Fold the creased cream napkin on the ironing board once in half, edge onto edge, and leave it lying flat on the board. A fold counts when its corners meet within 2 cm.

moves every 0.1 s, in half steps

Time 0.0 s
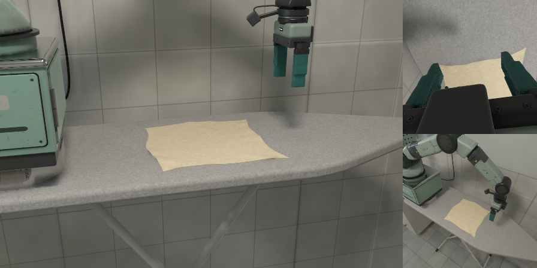C521 R550559497500600500523500403094e487457470

R500500500500500500460
R490514521500504500460
R474536552498508500460
R462554575498510500460
R459560581498512500470
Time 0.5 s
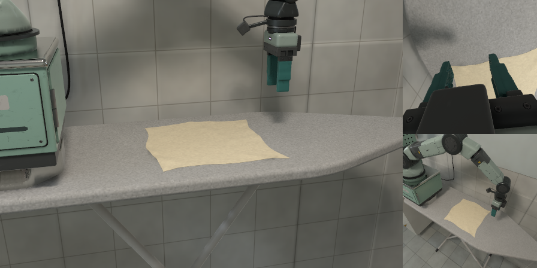C521 R546566506500600499518499402058e486461476

R464560577498510500500
R466560572498508500500
R469560562500506500500
R474560554500506498500
R481546537
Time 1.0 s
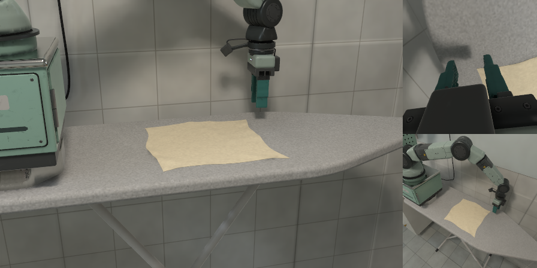C521 R537583525500600498510498401043e483473489

R491522517
hold
hold
R500500498
R493504489500502500500
R486510479
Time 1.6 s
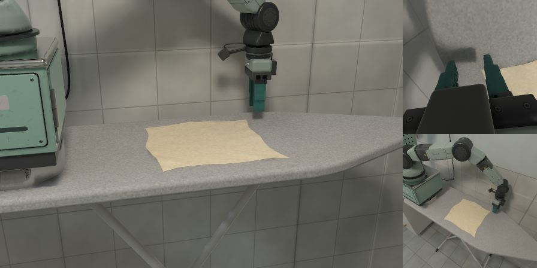C521 R536585525501600498510498400043e483475491

R484514475500504500500
R484512477
R484512479500504500500
R484512479
R487512481500504500500
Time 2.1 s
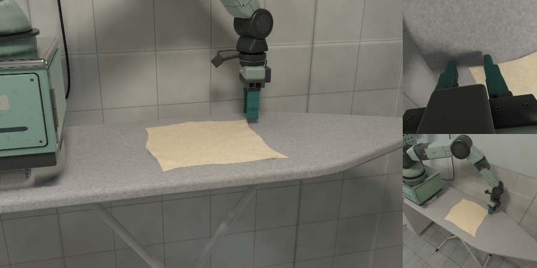C521 R532588520501600498507498400043e483472489

R489512485
R489514487
R491512489500502502500
R496508494
R498504498500500500500
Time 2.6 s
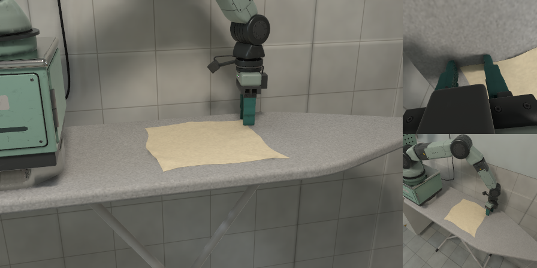C521 R529591516500600498505498400042e483471489

hold
hold
R500502498500500500460
R500502498500500500460
R500502500500500500460
hold
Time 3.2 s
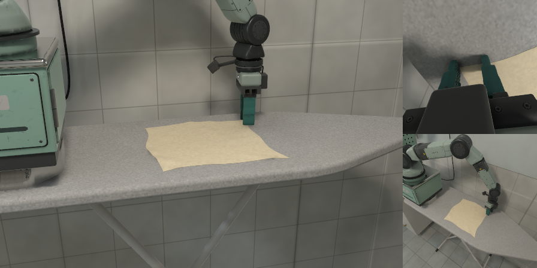C521 R529591516500600498505498400028e483471489

R498502502500500500490
R498502502500500500493
R500502500500500500482
hold
hold
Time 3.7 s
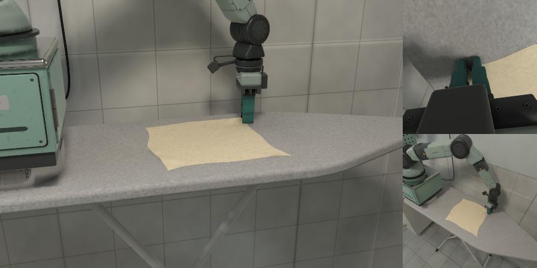C521 R529591516500600497505497400004e483471489

hold
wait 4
R498498500
R498490498
R500478494
R505466484504498500500
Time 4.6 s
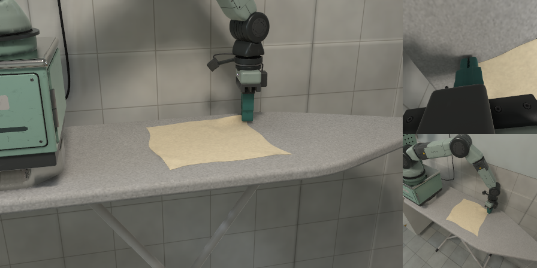C521 R529589516501600498505498400002e483469488

R508458473506498502500
R513452463506496502500
R516452453508496503500
R516460445510494503500
R519466437512492503500
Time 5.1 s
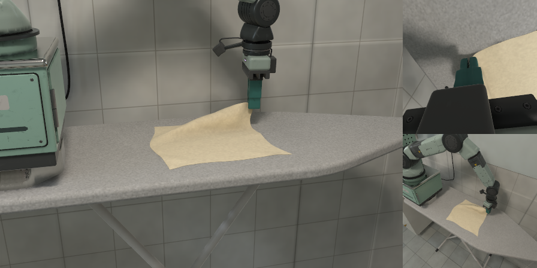C521 R532577505499600504509504400002e485458476

R519472433514492503500
R522476428516492503500
R522486426516492503500
R524490426516492503500
R514496453512494503500
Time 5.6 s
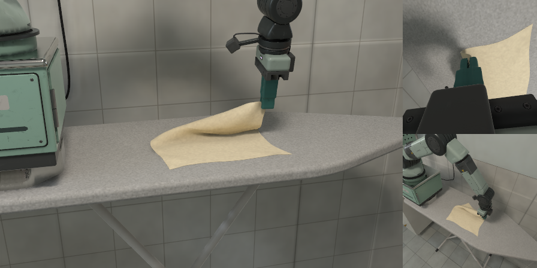C521 R538572487496598517516518403002e490454454

hold
hold
hold
hold
hold
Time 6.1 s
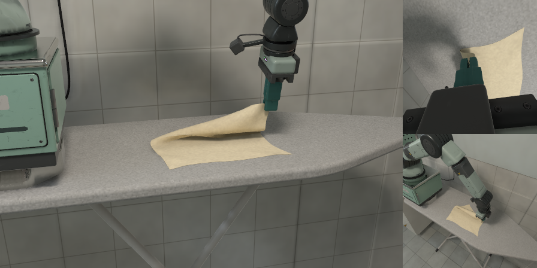C521 R538572485495598519517520403002e491455450

hold
hold
R514508477506496500500
R526518454510494501500
R531528442512494501500
R526532452512494501500
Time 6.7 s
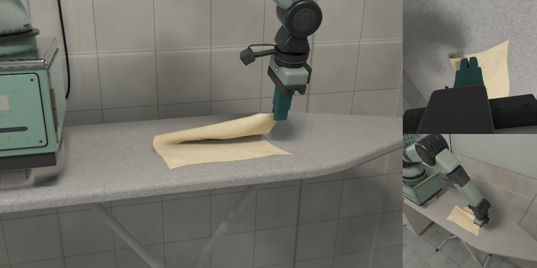C521 R543576476493597525520526406002e494459442

R521536458508496501500
R519538463506496498500
R516538471504498498500
R514536475504498500500
R509532483
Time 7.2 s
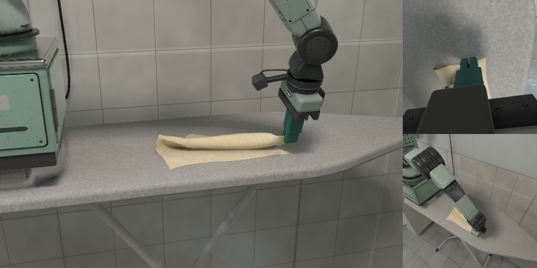C521 R547585468493595529523530407002e497470433

R507528487
R505516492
hold
hold
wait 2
R500498500500500500540
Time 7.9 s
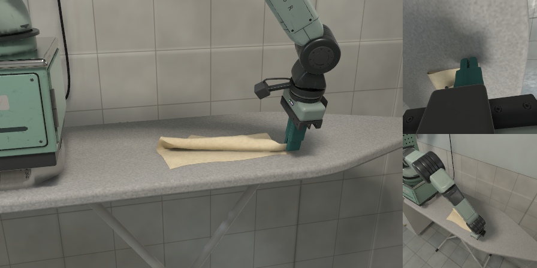C521 R548588466493595530523531408002e498474432

R500496500500500500540
R500492500500500500540
R500486500502500500528
R500476496
R498466494498502500500
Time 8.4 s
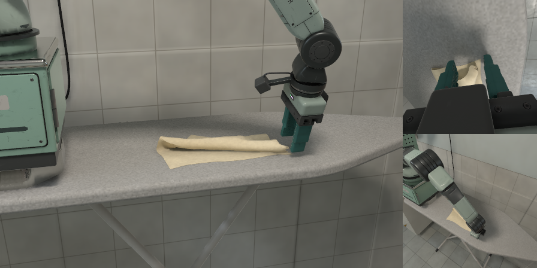C521 R548584466493595530523531408043e497472431

R480454504492512501500
R456448519486522503500
R438454527482528505500
R431470529482530505500
R423484532482530503500
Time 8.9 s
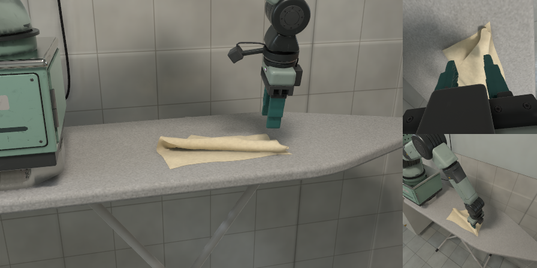C521 R535574471496598519501519402043e491454442

R421494534482530503500
R419502534482530501500
R415508535482530501500
R415516535482528499500
R417524535484524499500
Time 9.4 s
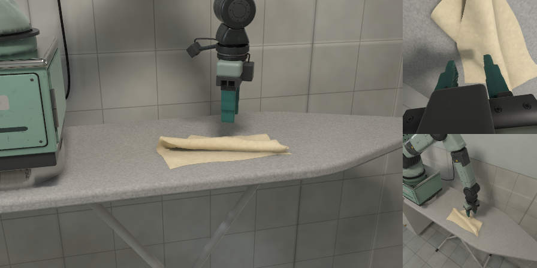C521 R513576481499600504475503403043e481444464

R421530534488520499500
R430534528492516499500
R436538527494510500500
R448536522
R469524512
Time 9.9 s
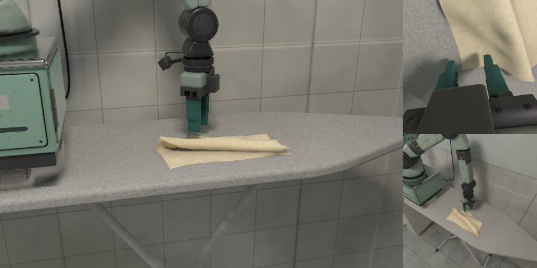C521 R498584487499600498466498406043e476447481

R490510505
hold
hold
R492508501
R484516503
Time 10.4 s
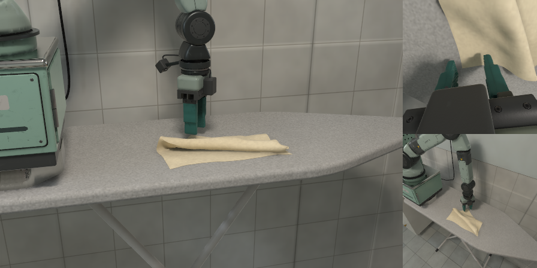C521 R496586488499600498466498406043e476448482

R480520504500498500500
R484518505
R490516503
R492516501
hold
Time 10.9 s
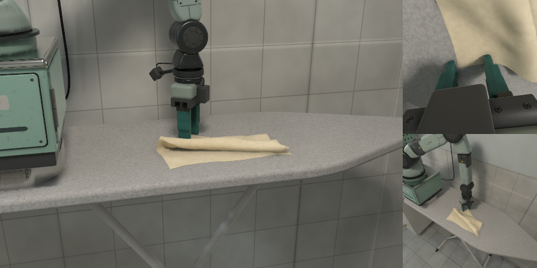C521 R492591489499600498467498406043e477452484

hold
hold
R500502500
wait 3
R500502500500500500460
R500502500500500500460
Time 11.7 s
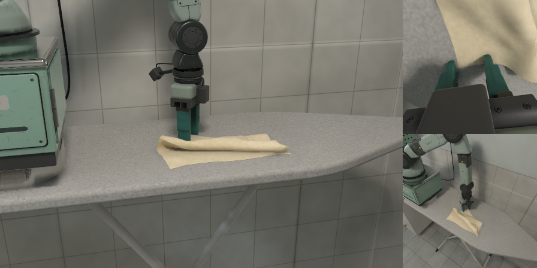C521 R492591489499600498467498406043e477452484

R500502500500500500460
R500502502502500500490
R502502502502500500490
R502502502500500500495
hold
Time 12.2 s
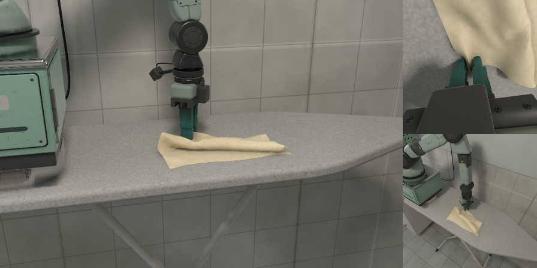C521 R492591489499600498467498406008e477452484

hold
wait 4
R500502500
R500500500
R500496500
R498486496
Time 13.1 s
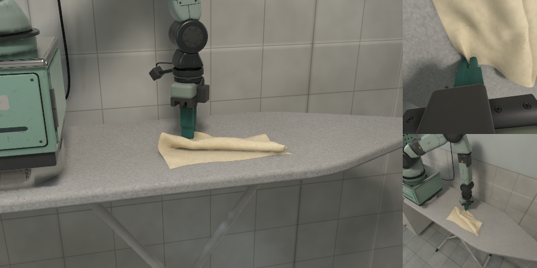C521 R492590489499600498467498406002e477452484

R497474492502498500500
R497464486504494500500
R500454480504492500500
R498452476506488502500
R496450470508484503500
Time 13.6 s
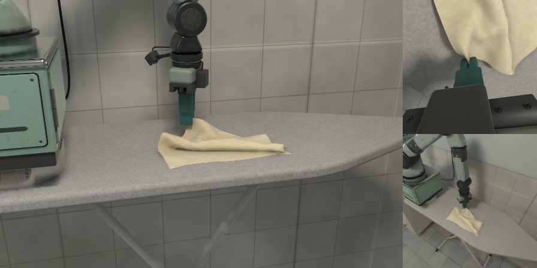C521 R492580484499600502474501404002e475443476

R495454461510480503500
R494458455512476501500
R494468455514474501500
R494476455516474501500
R494486455516472501500
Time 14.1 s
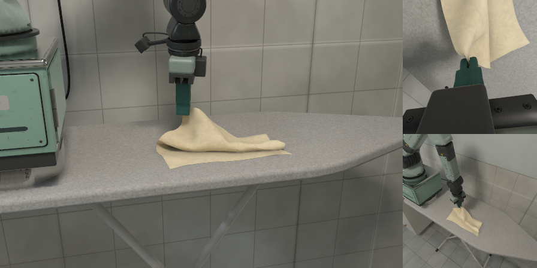C521 R490571473496599513495513401002e476434453

R493492461512476499500
R496498480506488498500
R498500494502496500500
hold
hold
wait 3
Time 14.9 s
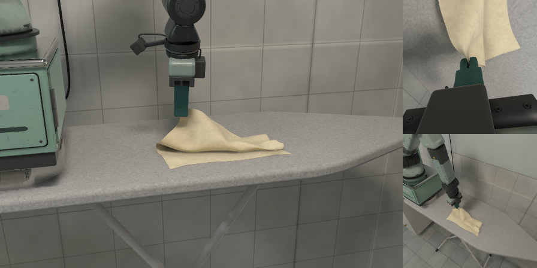C521 R489570469495598517504517402002e477434442

R492510475506490498500
R486522453512480499500
R482532446512480499500
R484536453510484499500
R485540461508486497500
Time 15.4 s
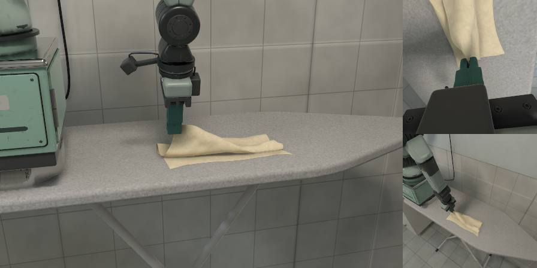C521 R485577458494597524518525405002e481440426

R489542467506490498500
R492540473502494498500
R494538477502496498500
R495534484
R495528488500498500500
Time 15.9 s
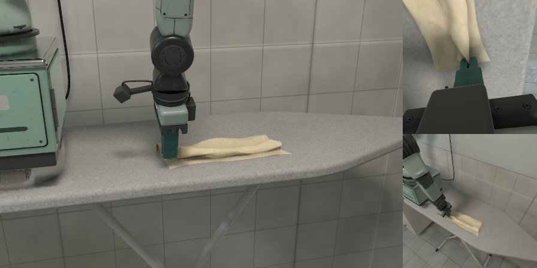C521 R483587452494596527523528407002e486451417

R497516492
hold
hold
hold
R500498500502500500534
R500496500
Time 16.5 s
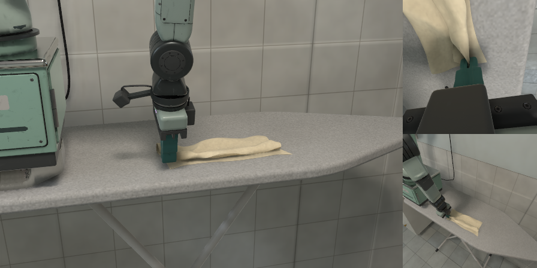C521 R483588452494596527523528407008e487453416

R500492500
R500486500
R500476496
R506466496498500500500
R527458508494500500500
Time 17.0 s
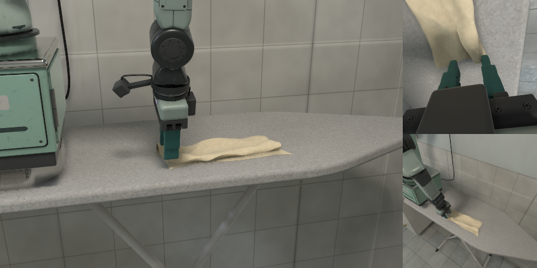C521 R484582451494596526523527406036e483448415

R548454526490500497500
R567460541486500497500
R576470548486500497500
R580484549486500497500
R584490549486500497500
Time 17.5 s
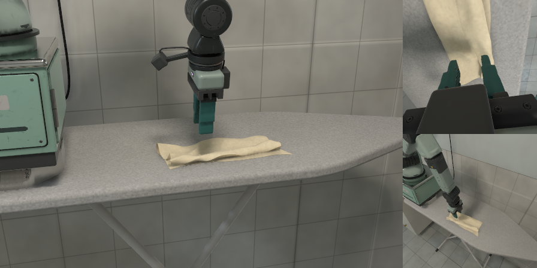C521 R502574462496599515523515404036e482440434

R584496551488500497500
R588500553488500495500
R584506549488500495500e517532562
R582508549488500497500
R580510549490500497500
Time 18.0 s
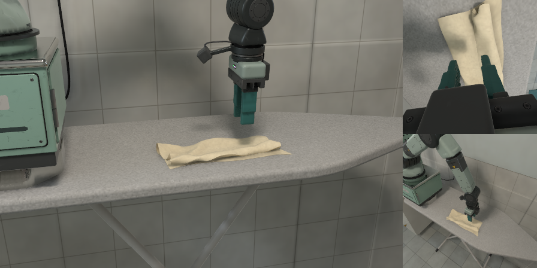C521 R523575474498600505524506403036e486446451

R580512549492500497500
R575516544494500498500
R567518537494500498500
R540512523
R515504509
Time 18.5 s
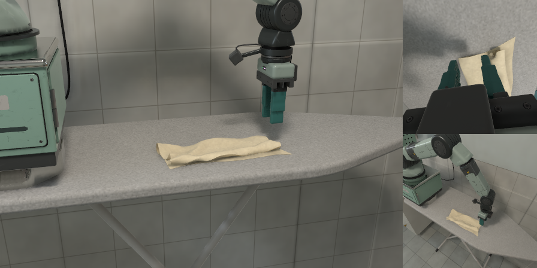C521 R540578484500600500524500403036e491459461

hold
hold
R488520505
R477538508
R473546510
R483536507
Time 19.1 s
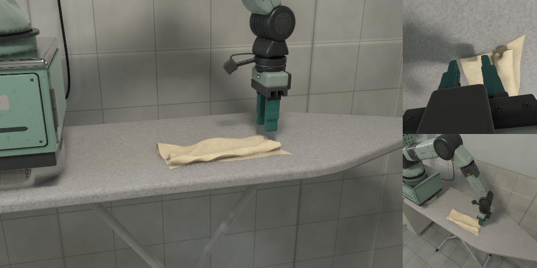C521 R537584485500600500524500403036e491462463

R488534505
R494528504
R498516502
hold
R500500500
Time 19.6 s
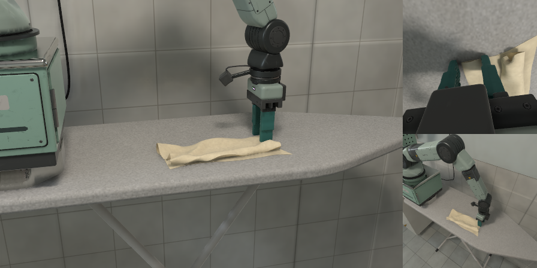C521 R535590486500600500524500403036e492465465

hold
R500500500500500500464
hold
hold
hold
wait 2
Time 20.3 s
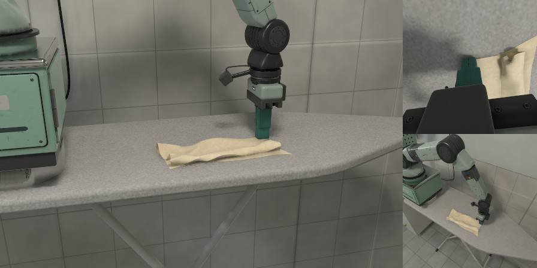C521 R535590486500600500524500403000e492465465

hold
hold
R500498500
R500494500
R500486498
R499468492
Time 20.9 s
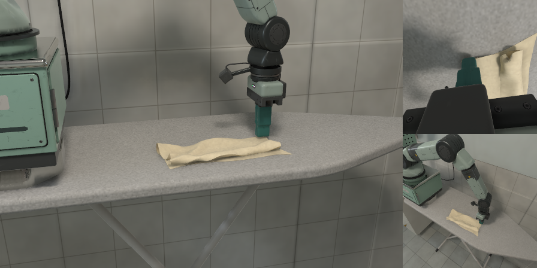C521 R535589486500600500524500403000e492464465

R497452484
R500444476
R499442468
R501446462
R504448454
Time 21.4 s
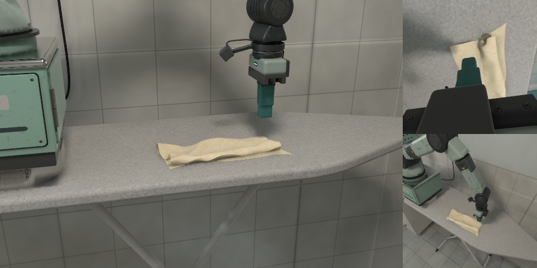C521 R535574478500600500524500403000e488452459

R502454448
R504460448
R503476466
hold
hold
hold
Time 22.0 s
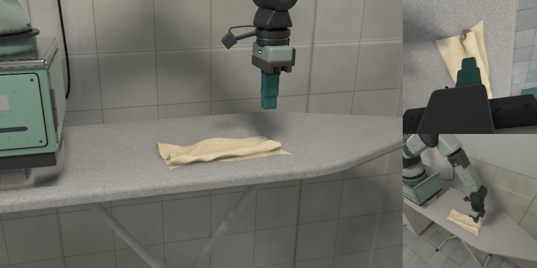C521 R535567470500600500524500403000e486446451

R500522528500500500536
R500546554
R499558564
R500556554
R500554544
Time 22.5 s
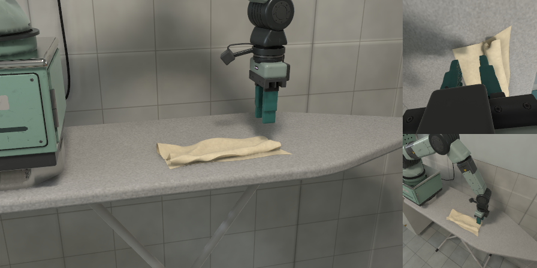C521 R535579482500600500524500403036e489455460

R499554532
R499548518
R499540510
R500532506
R500524504
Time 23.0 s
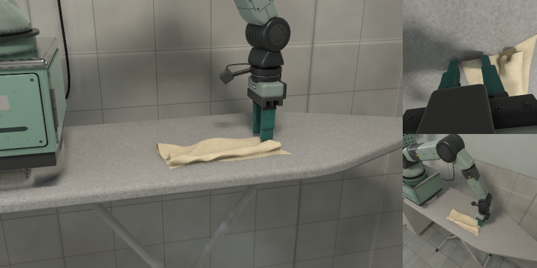C521 R535589486500600500524500403036e492464465

R498514502
R500504500
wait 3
R500502500500500500464
hold
hold
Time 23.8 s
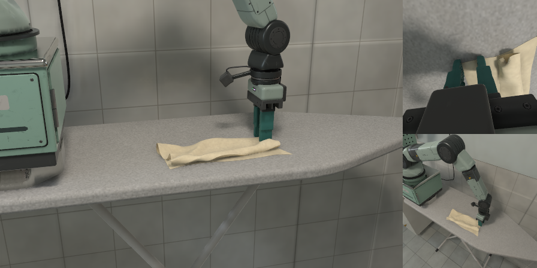C521 R535590486500600499524499403016e492466465

hold
hold
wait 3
R498498500
R498492500
R500478496
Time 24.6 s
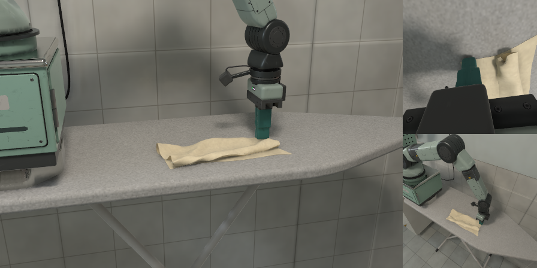C521 R535590486500600500524500403000e492465465

R499460490
R500448480
R500444472
R501444464
R501448458
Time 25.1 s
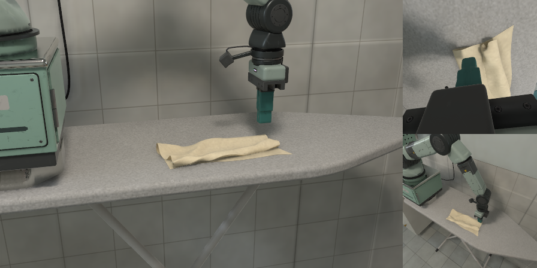C521 R535577480500600500524500403000e489454460

R506452450
R506458448
R506468456
R502486478
hold
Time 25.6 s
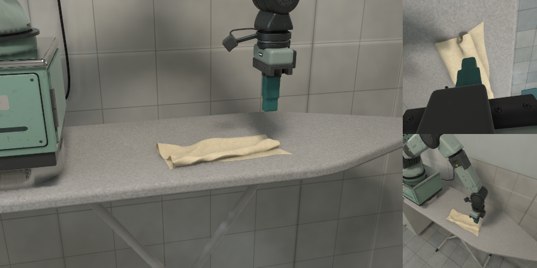C521 R536568470500600500524500403000e486447452

hold
R500520528500500500536
R500542556
R497554566
R499554558498500498500e515546541
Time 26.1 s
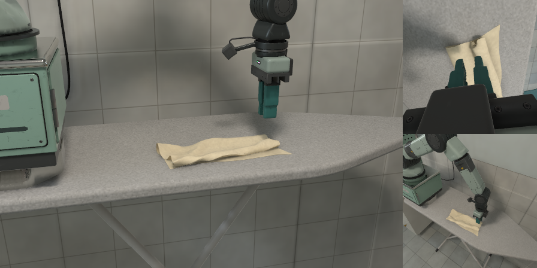C521 R536575479500600500524500403023e488453459

R500552544e513544533
R499550532
R498546520500500500500
R497540510
R500530504
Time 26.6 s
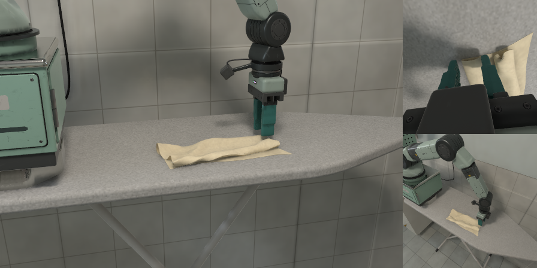C521 R536587486500600499524499403036e492464465

R498524502
R500514502
hold
hold
hold
R500502500500500500464
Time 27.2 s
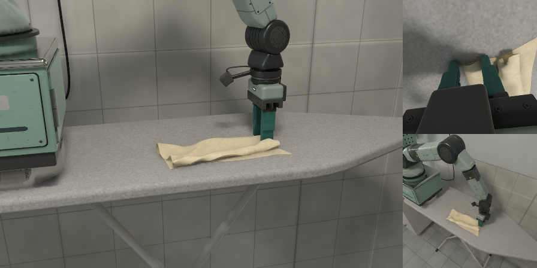C521 R535591486500600499524499403036e492466466

hold
hold
hold
hold
hold
